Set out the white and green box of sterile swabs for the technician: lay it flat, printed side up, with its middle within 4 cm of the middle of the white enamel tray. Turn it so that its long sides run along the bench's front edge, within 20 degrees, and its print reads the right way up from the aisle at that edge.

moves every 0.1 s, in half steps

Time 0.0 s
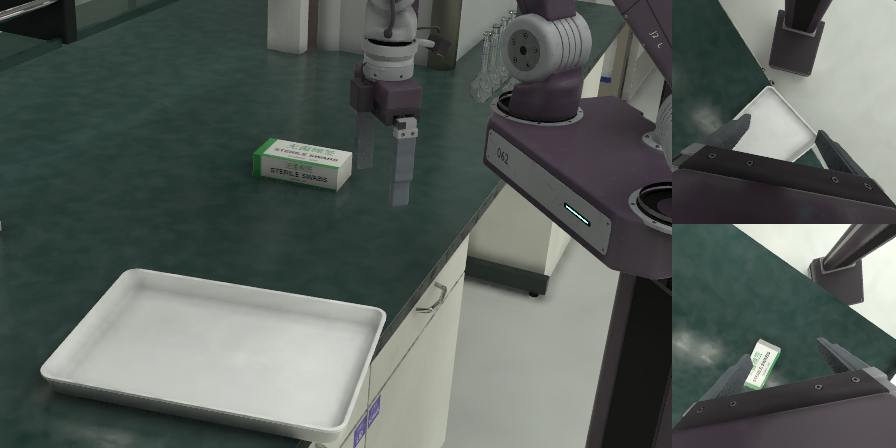C527 R531647693500600500534500406110e565547650 L520639552500600500534500406110e579550542

R502498498 L502498498
R496502501500502502500 L503500496
R487508506500506502500 L507500493
R468520516503514504500 L512498486
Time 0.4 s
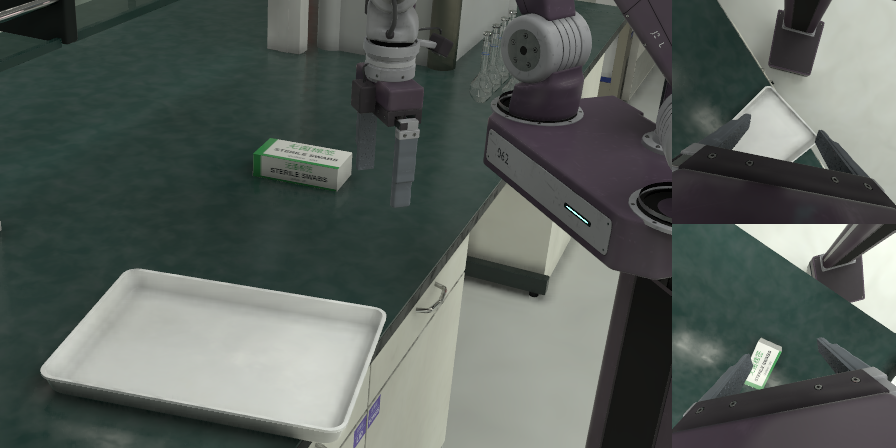C527 R530648694499600500533500405110e564547651 L520639552500600500534500406110e580550542

R447534525503520508500 L516498480
R430548533504528512500 L519500473
R417560541504534514500 L522500469
R411568544502536516500 L526498466
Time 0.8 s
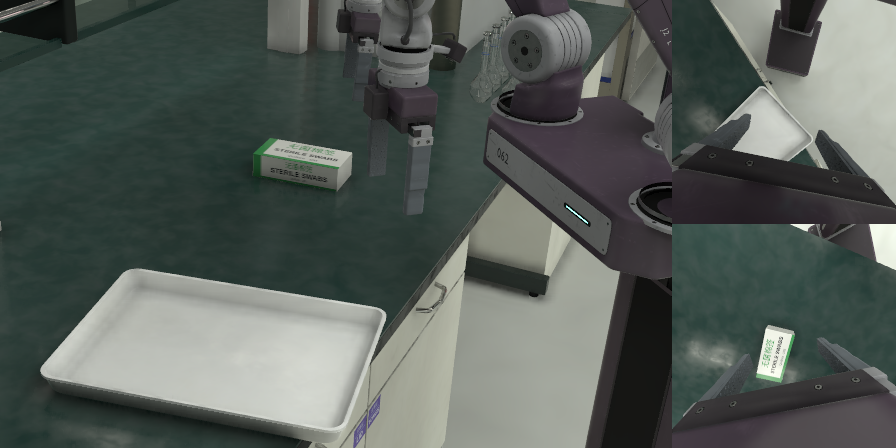C527 R513660702492600502510503401110e555556659 L525639546500600500534500406110e583548540

R413574544502538518500 L530498464
R419582541502538518500 L530498464
R424588536502538518500 L528500464
R439588530500534518500 L524500467
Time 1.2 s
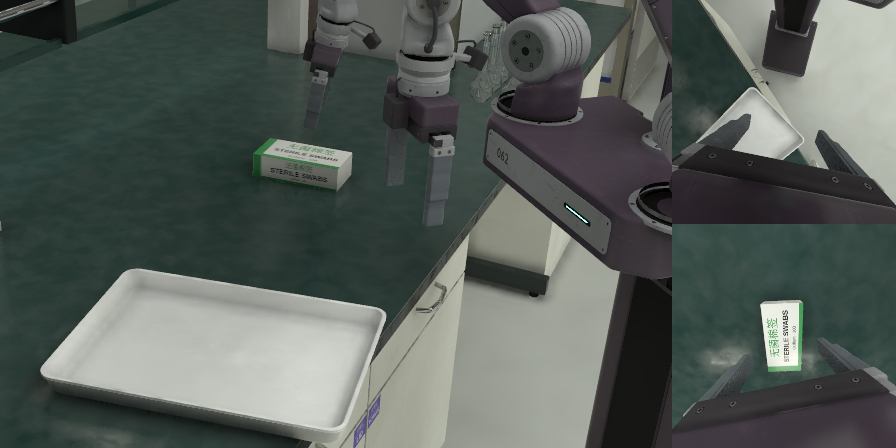C527 R497676709484599505485503401110e544572668 L530639540500600500534500406110e588545537

R456582522500530516500 L522498471
R476564513502524514500 L519498479
R491542505501516510500 L514498484
R500522500501508506500 L509500491
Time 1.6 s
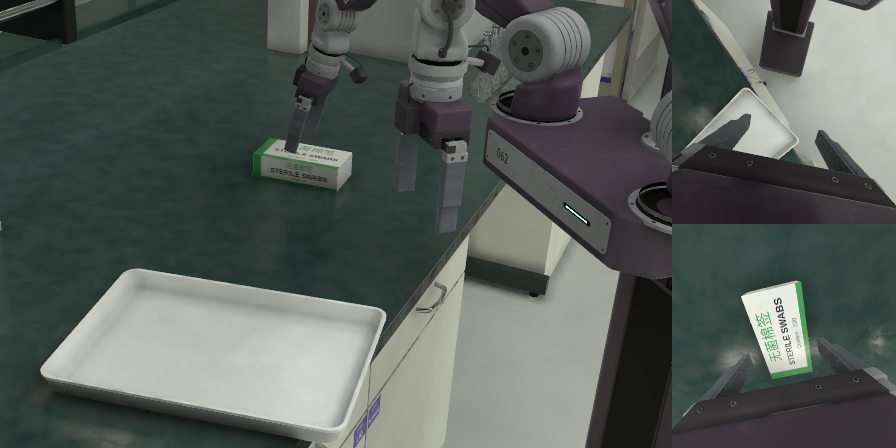C527 R491692713477597508467500406110e540583672 L533639535500600500534500406110e591544536

L505500495
hold
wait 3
L502498498
R502496498 L503498496
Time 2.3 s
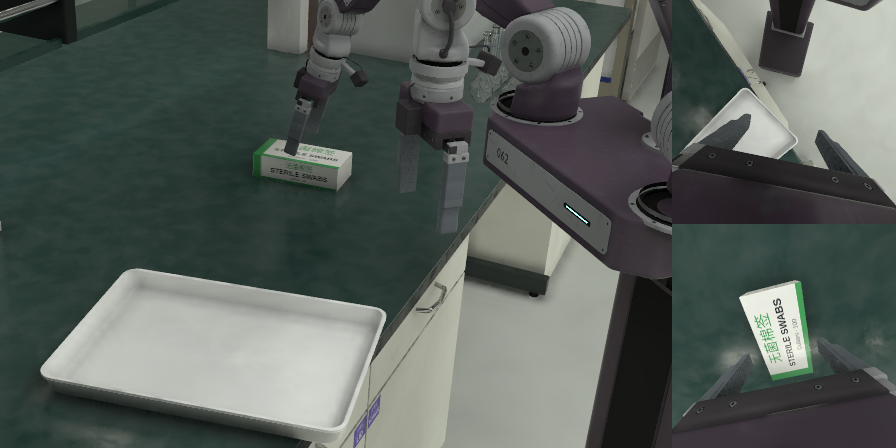C527 R491692713476597509467500406110e540583672 L534639535500600500534500406110e591544536

hold
R502496498
hold
hold
R504508497
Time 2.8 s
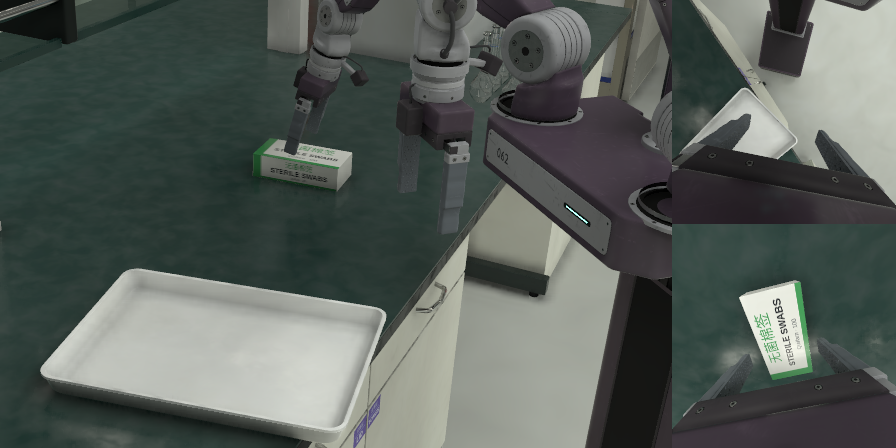C527 R491692713476597509467500406110e540583672 L534639534500600500534500406110e591544536

R506518497
R505532495
R505540495
R504546497
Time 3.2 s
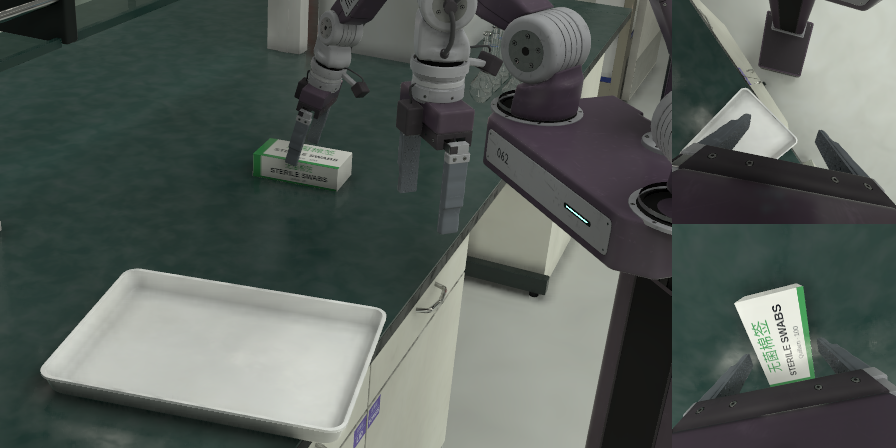C527 R491698712476597509467500406110e539587673 L534639534500600500534500406110e591544536

R502544498
R502536498
R502524498
R502510500
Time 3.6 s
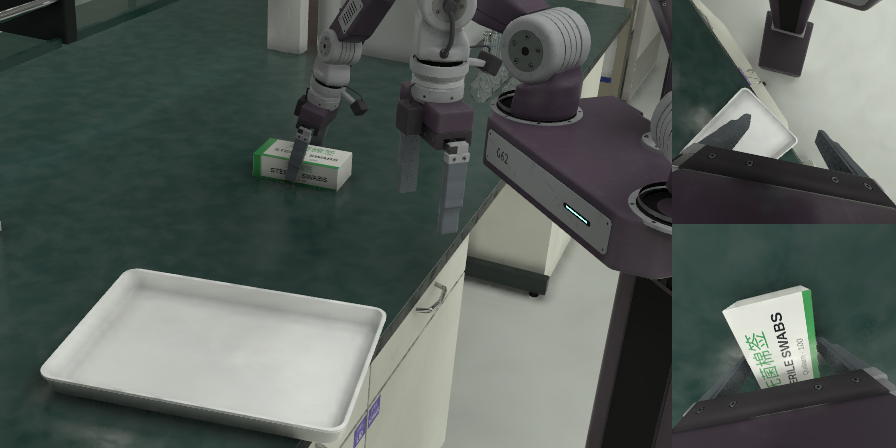C527 R491707712476597509467500406110e538594675 L534639534500600500534500406110e591544536

hold
hold
R502498498500500502472
R502498498
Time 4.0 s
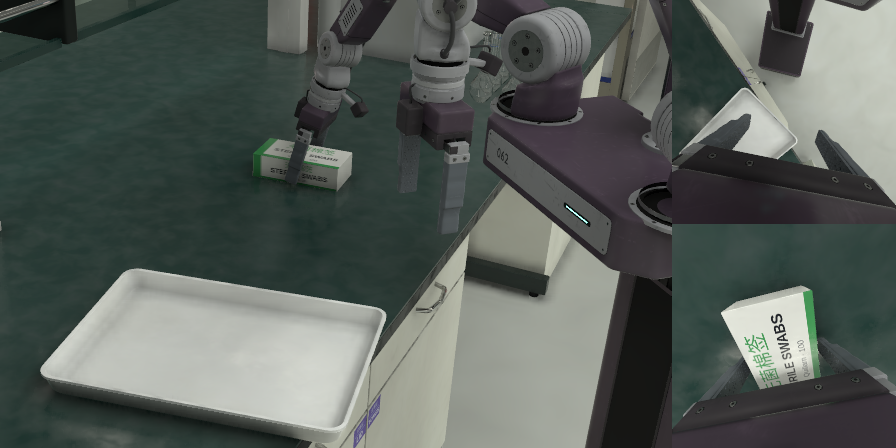C527 R491707712475597509467500406110e538594675 L534639534500600500534500406110e591544536

hold
hold
hold
hold
R502494498
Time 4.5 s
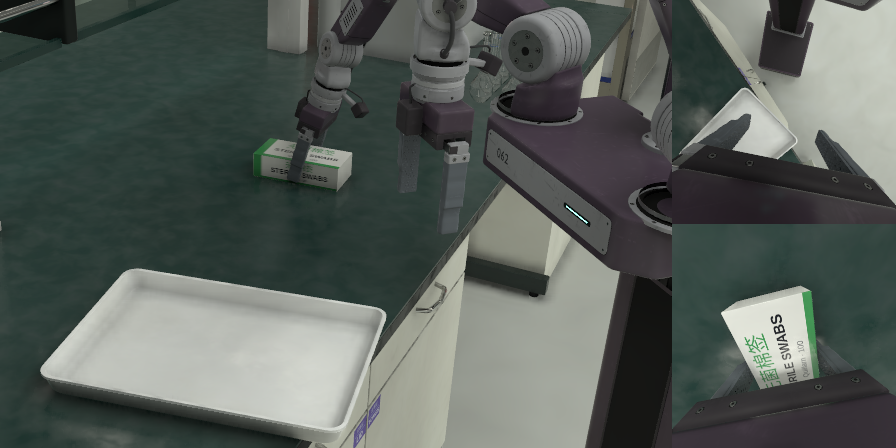C527 R491707712475596509467500406088e538594675 L534639534500600500534500406110e591544536

R502484498
R502468500
R502442500
R502424498
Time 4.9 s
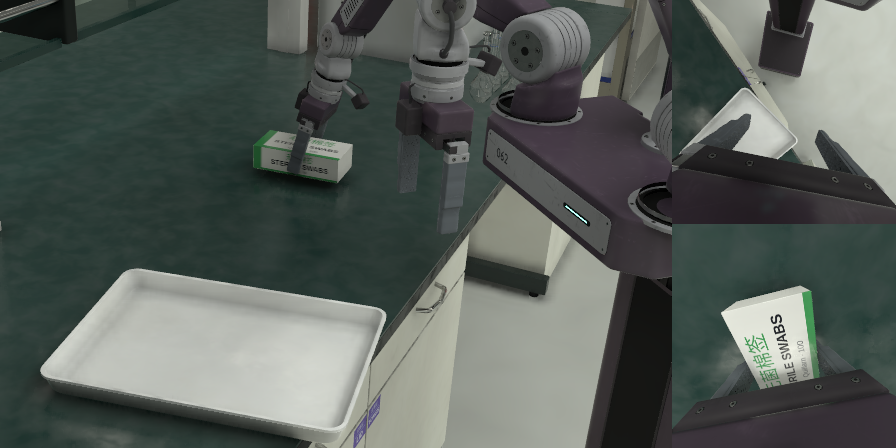C527 R491701712475596509467500406088e539589674 L534639534500600500534500406110e591544536

R504434497
R504456497
R502478500
hold
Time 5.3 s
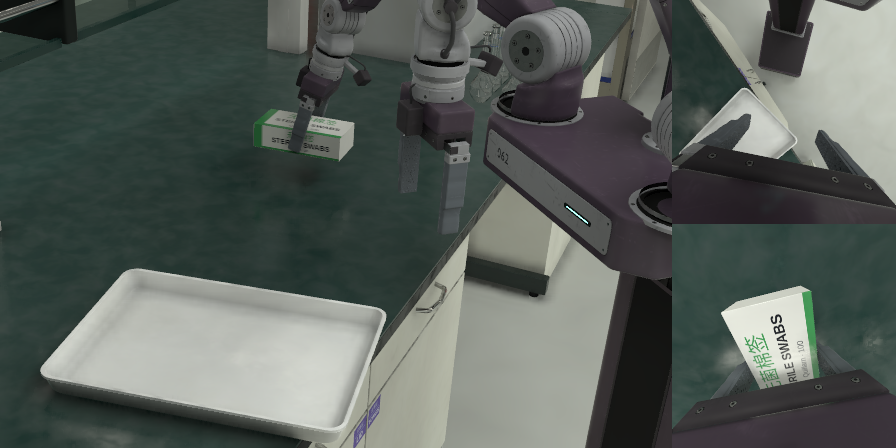C527 R492691712475596509467500406088e541582672 L534639534500600500534500406110e591544536

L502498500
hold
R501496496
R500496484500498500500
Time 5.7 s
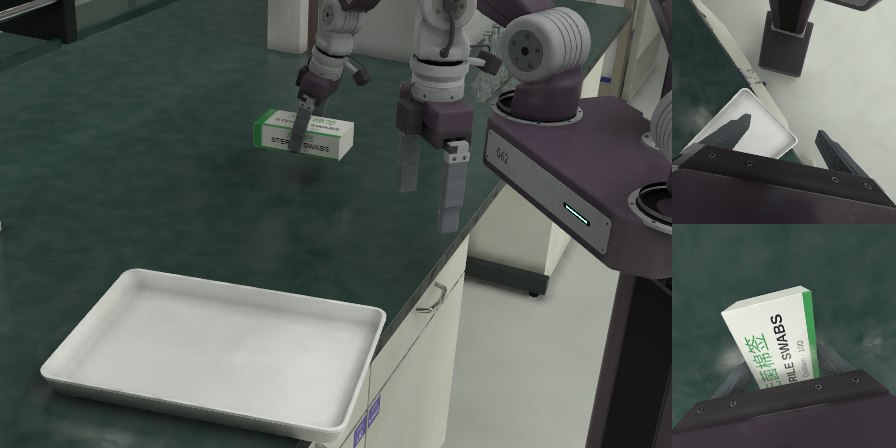C527 R492691712475596509467500406088e541582672 L534639535500600500534500406110e592544536

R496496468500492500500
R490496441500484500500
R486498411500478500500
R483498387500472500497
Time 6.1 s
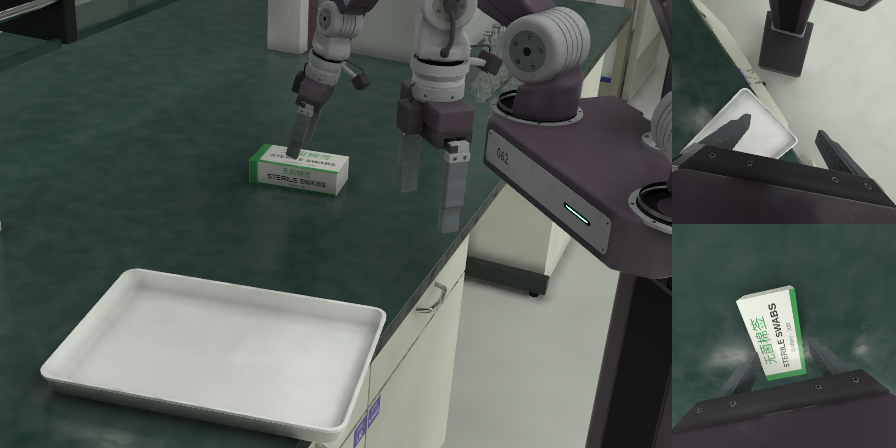C527 R490691703475596507475500403082e539577667 L534639535500600500534500406110e592544536

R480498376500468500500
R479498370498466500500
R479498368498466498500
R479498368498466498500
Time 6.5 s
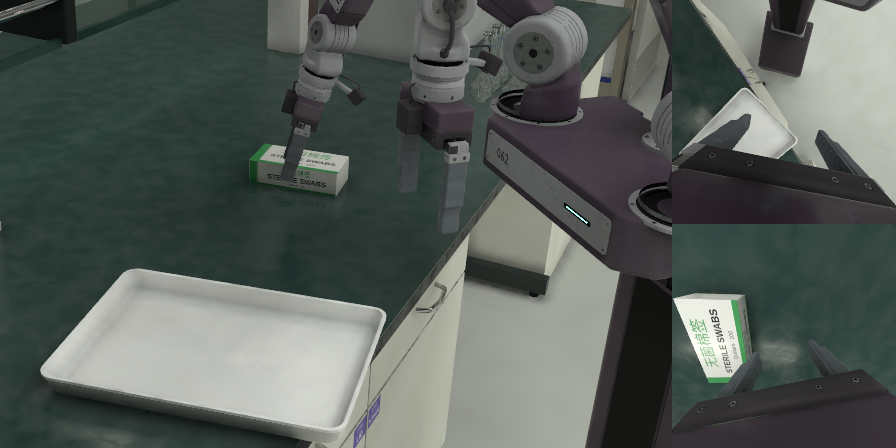C527 R485691673474597501501501400079e533572655 L534639534500600500534500406110e591544536

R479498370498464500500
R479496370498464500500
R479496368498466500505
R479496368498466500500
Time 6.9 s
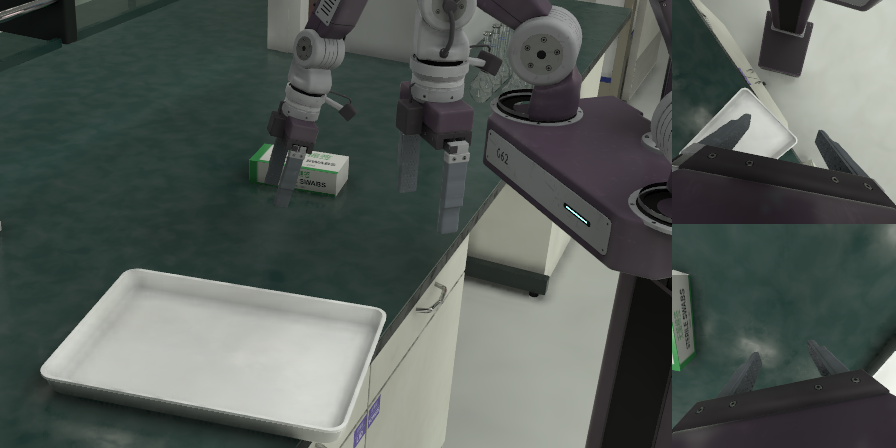C527 R481691649475597495523501403079e529570640 L534639534500600500534500406110e591544536

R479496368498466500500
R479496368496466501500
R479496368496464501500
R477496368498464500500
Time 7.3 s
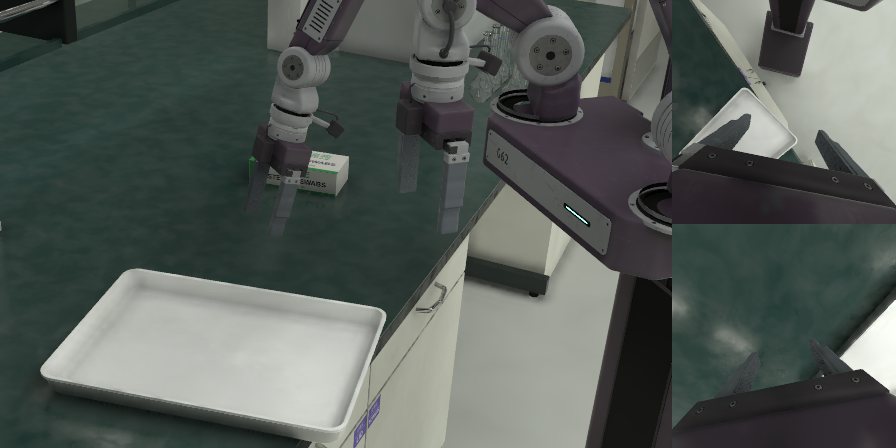C527 R477691621477597489546500411084e526571625 L534639534500600500534500406110e592544536

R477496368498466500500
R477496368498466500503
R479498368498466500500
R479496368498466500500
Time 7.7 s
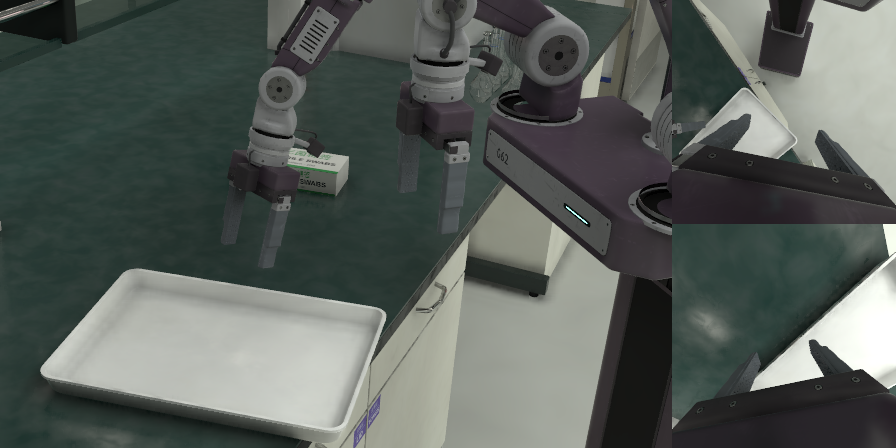C527 R472691589482597483570500428087e525576610 L534639534500600500534500406110e592544536

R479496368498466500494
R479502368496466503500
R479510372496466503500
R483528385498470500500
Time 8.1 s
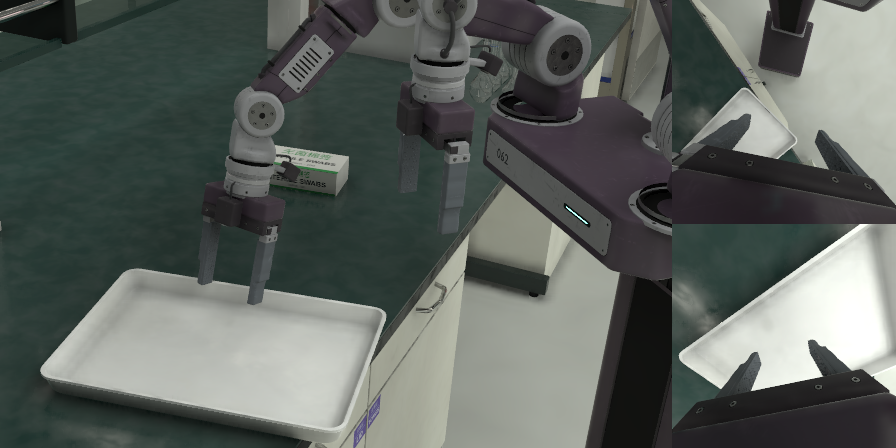C527 R468692561487597479585500448081e524587597 L534639534500600500534500406110e592544536

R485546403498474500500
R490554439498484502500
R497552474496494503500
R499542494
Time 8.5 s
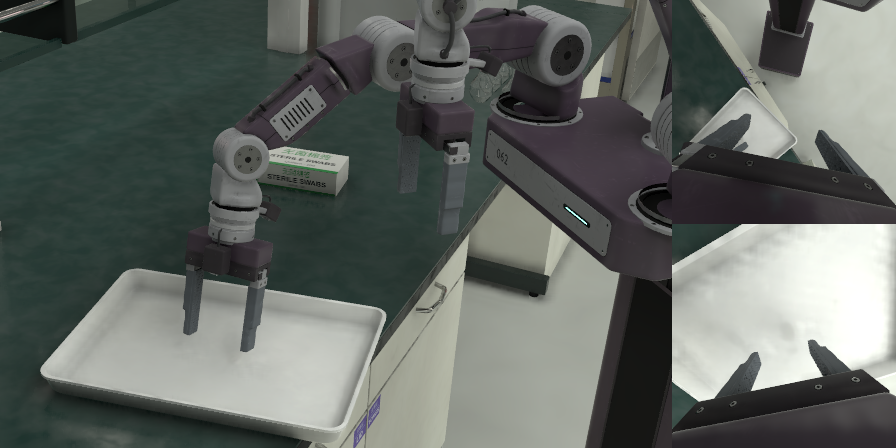C527 R466701548490597478591500459081e523606590 L534639534500600500534500406110e592544536

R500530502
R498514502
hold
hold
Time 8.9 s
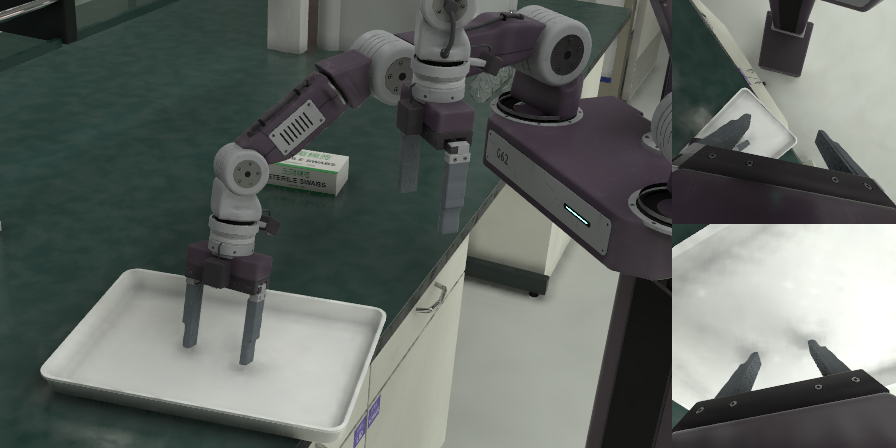C527 R466706547489597476591500459081e523611590 L534639534500600500534500406110e592544536

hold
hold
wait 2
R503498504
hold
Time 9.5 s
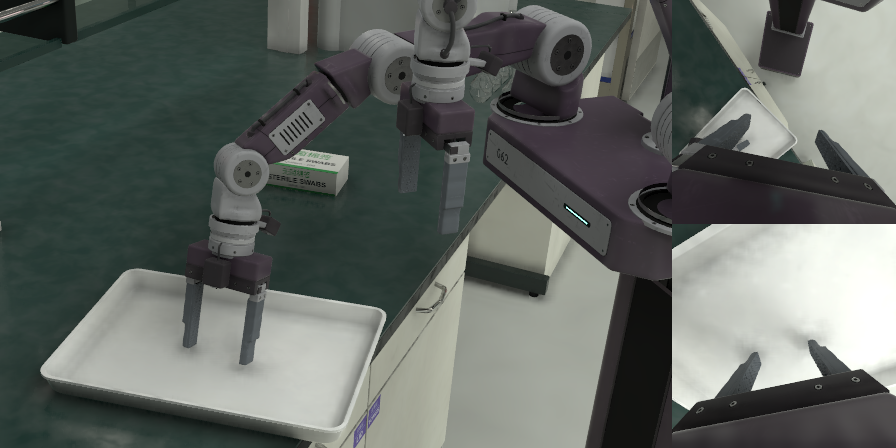C527 R466706548489597476591500459081e523610590 L534639534500600500534500406110e592544536

R502498502
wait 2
R502486500500500500529
R502468500
R504442501
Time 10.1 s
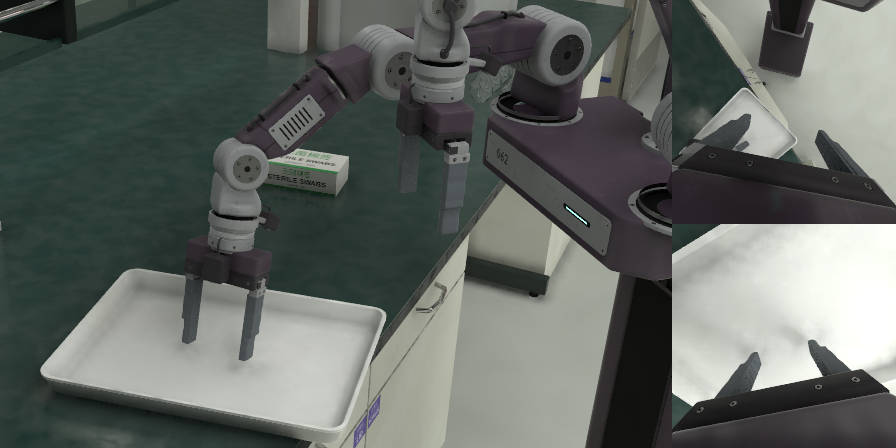C527 R465705547489597476591500459081e523608590 L534639534500600500534500406110e592544536

R505422507
R509422541502510498500
R516438579503520496500
R520464608503526496500
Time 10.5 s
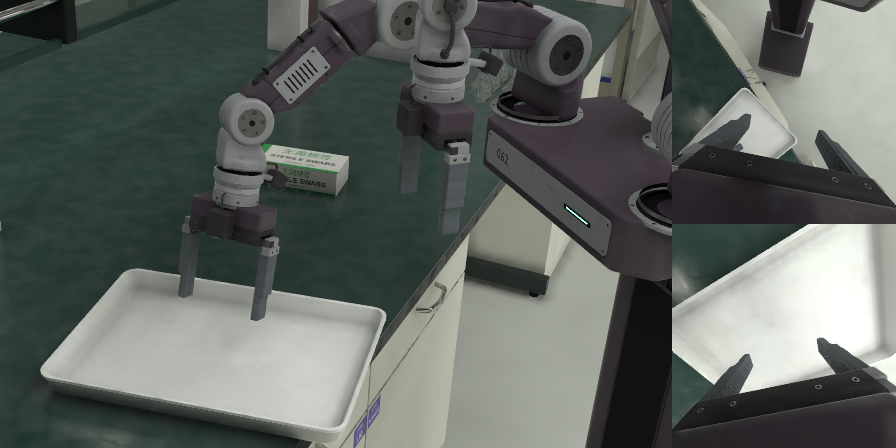C527 R467689556488597478588500452110e524589595 L534639534500600500534500406110e592544536

R522486624503530496500
R525498628503534496500
R525500628505534495500
R525500628506532497500
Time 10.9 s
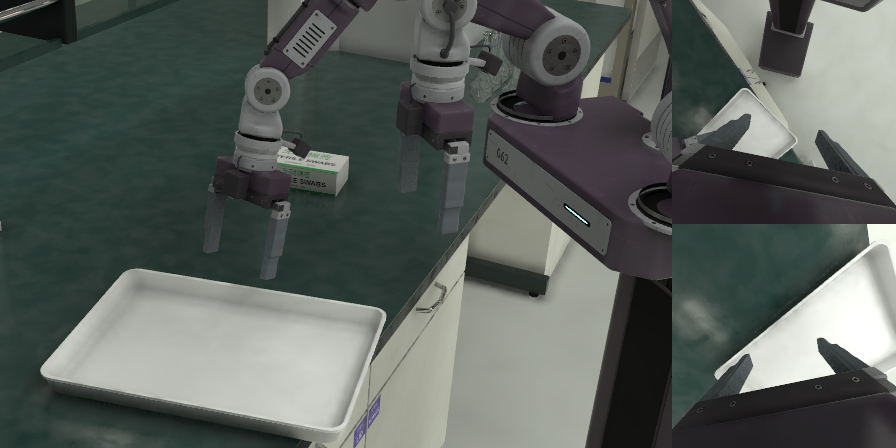C527 R471687582486597482574499433110e525576607 L534639534500600500534500406110e592544536

R525498628504532497500
R525498630504534497500
R523500630504534497500
R523500628504534499500
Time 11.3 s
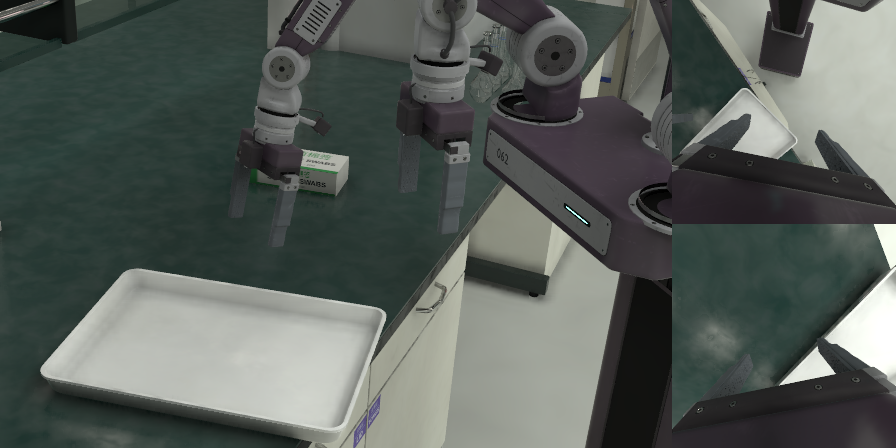C527 R475687610484598487556499417110e526570621 L534639534500600500534500406110e592544536

R525500628504534499500
R525500628504534499500
R525500630504534499500
R525500630504534499500
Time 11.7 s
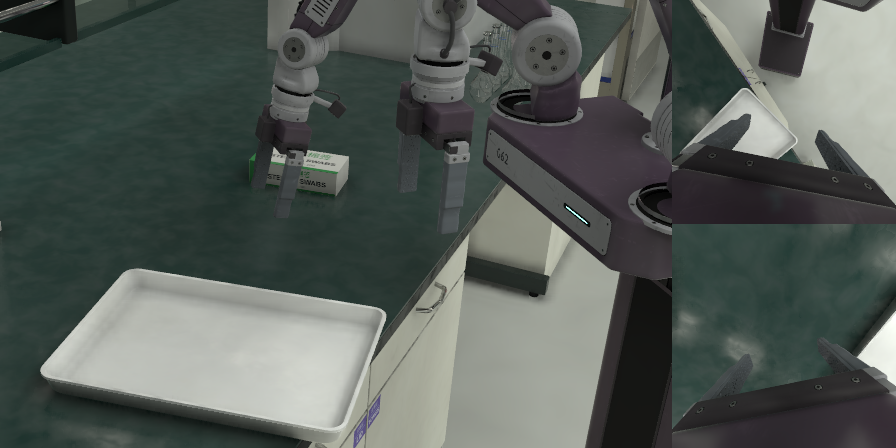C527 R480687637481598493534500406110e529568635 L534639534500600500534500406110e592544536

R525498628502532502500
R525498628502532502500
R525500630502534502500
R525500630503534504500
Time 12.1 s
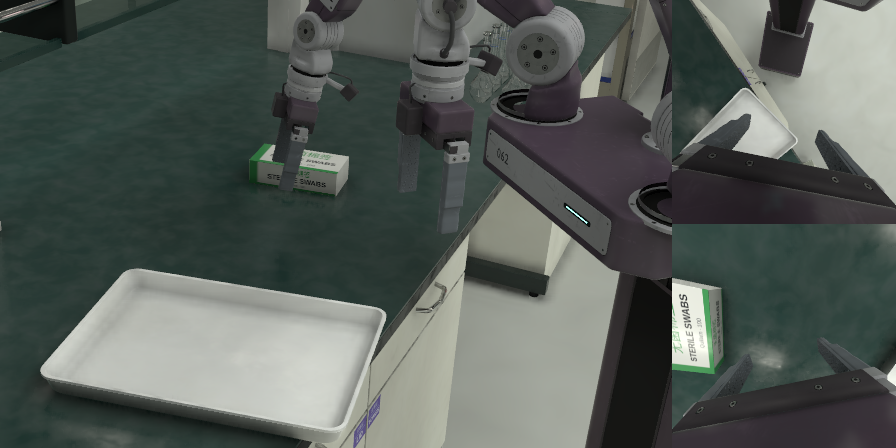C527 R484687664479598498511500401110e533569649 L534639534500600500534500406110e591544536

R525500628503534504500
R523498628503534504500
R525500626503534504500
R523508612503530504500
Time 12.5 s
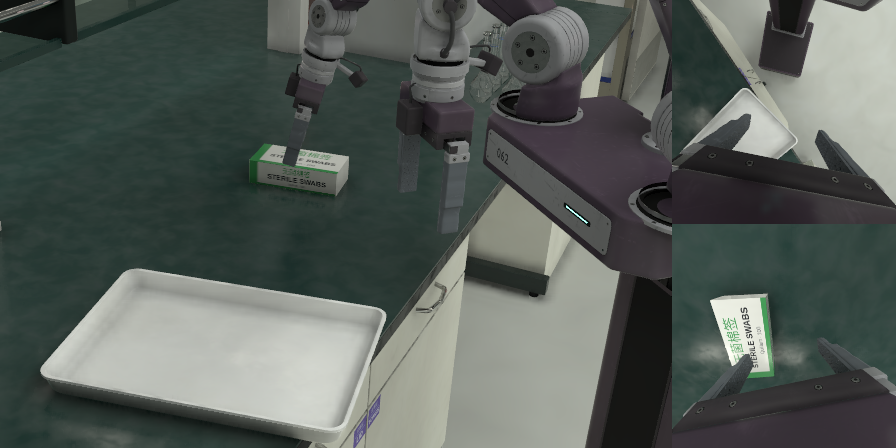C527 R488687691476597503487500401110e538573662 L534639534500600500534500406110e592544536

R518516592503524504500
R512520561502516502500
R508520531502508502500
R503514510502504502500
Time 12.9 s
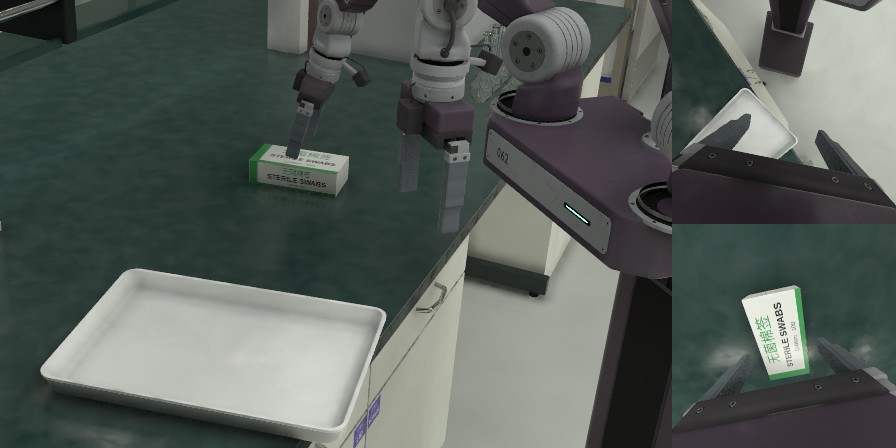C527 R491691705475597506475500403110e540579669 L534639535500600500534500406110e592544536

hold
hold
hold
hold
R502498500
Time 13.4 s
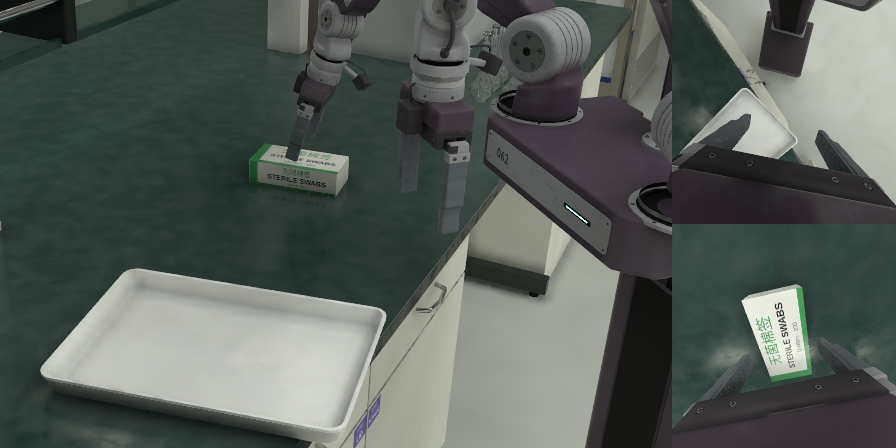C527 R491692705475597507474500403110e539580670 L534639534500600500534500406110e592544536

hold
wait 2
R502506498500502500500
R500518498500504500500
R500532498
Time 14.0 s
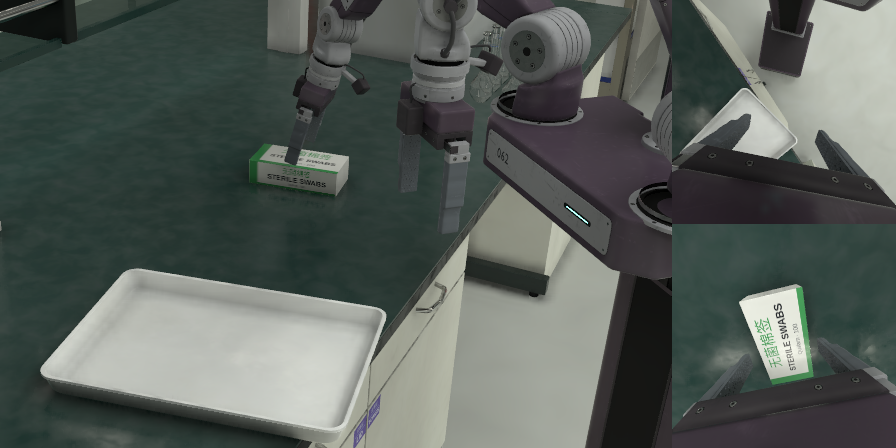C527 R490695705475597507472500404110e539581670 L534639534500600500534500406110e592544536

R501542496500502500500
R502546498
R502544500
R502534498
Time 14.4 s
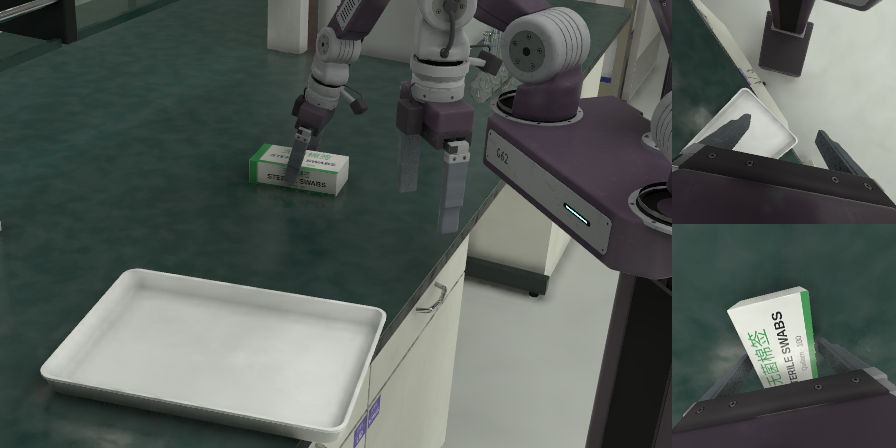C527 R490705705476597507472500404110e537589672 L534639534500600500534500406110e592544536

R502522498
R502510498
hold
R502498500
R502498500500500500472
hold
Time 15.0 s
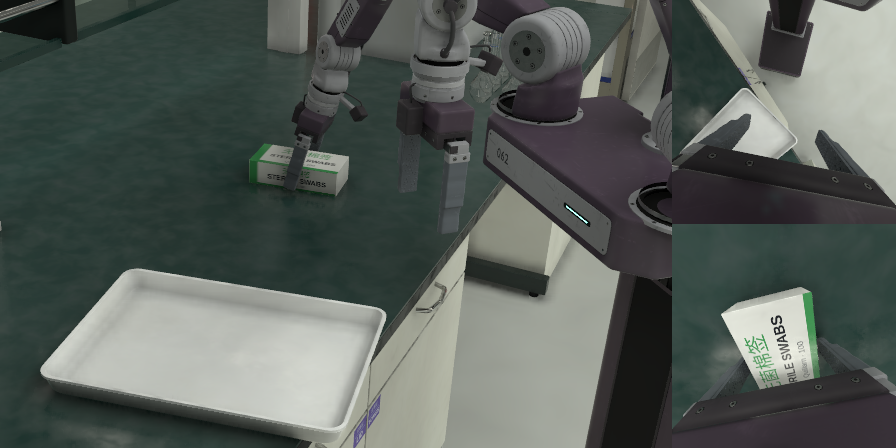C527 R490707705475597507472500404110e536591672 L534639534500600500534500406110e592544536

hold
hold
hold
hold
R502494498
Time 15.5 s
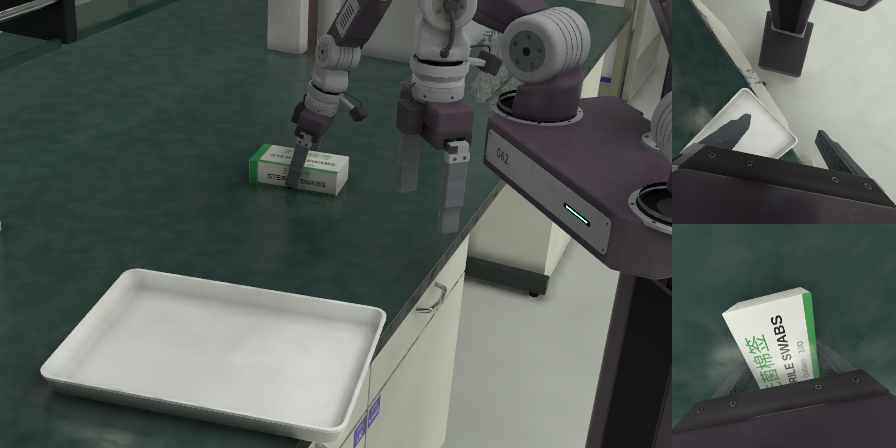C527 R490707705475597507472500404088e536591672 L534639534500600500534500406110e592544536

R502484498
R502466500
R504442499
R504426497
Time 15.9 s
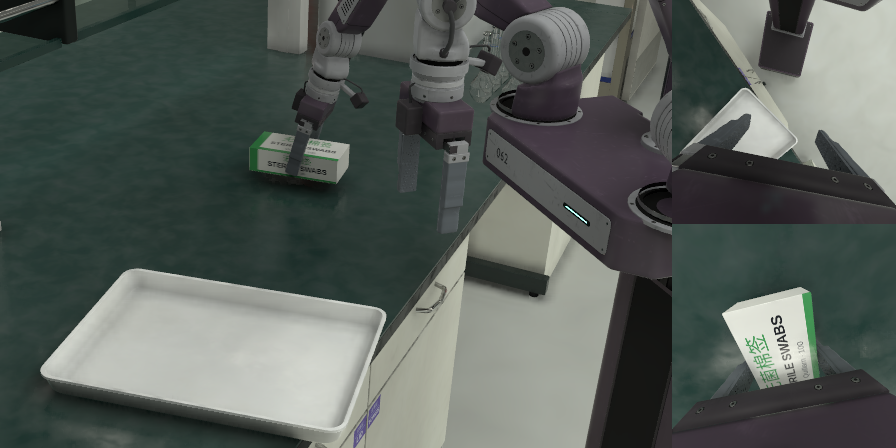C527 R490699705475597508472500404088e537586671 L534639534500600500534500406110e592544536

R502436498
R502456498
R502476500
hold
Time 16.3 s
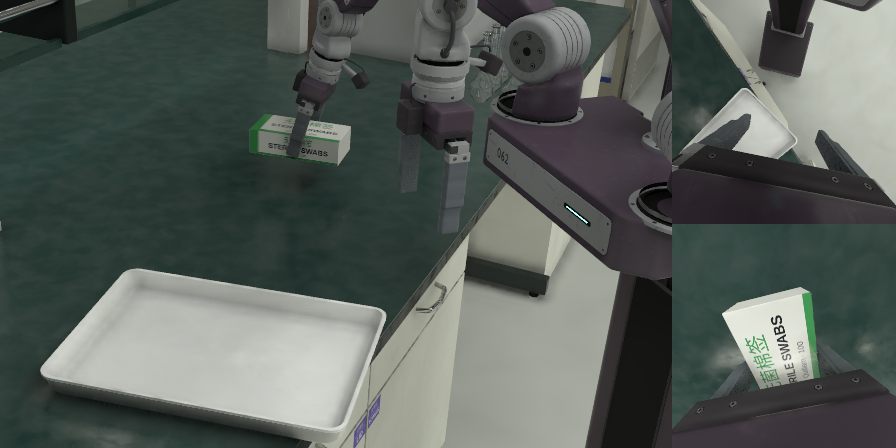C527 R490691705475597507472500404088e539579669 L534639534500600500534500406110e592544536

hold
hold
R498496486500498500500
R496496468500492500500
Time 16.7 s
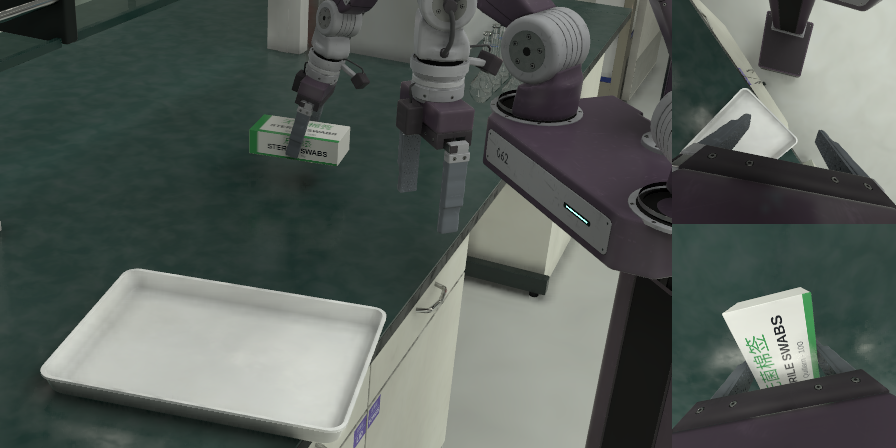C527 R490691703475597507473500404088e539579669 L534639535500600500534500406110e592544536

R492496442500486500500
R487498417500478500500
R482496395500472500500
R480496380498468500500
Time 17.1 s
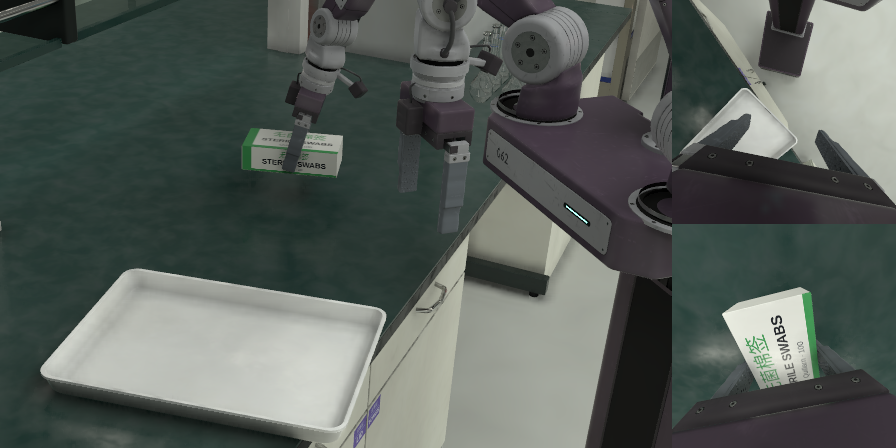C527 R487691685475597503490501401088e536574661 L534639534500600500534500406110e592544536

R481496373498468500500
R481498373498468500500
R481498373498466500500
R479496372498466502500
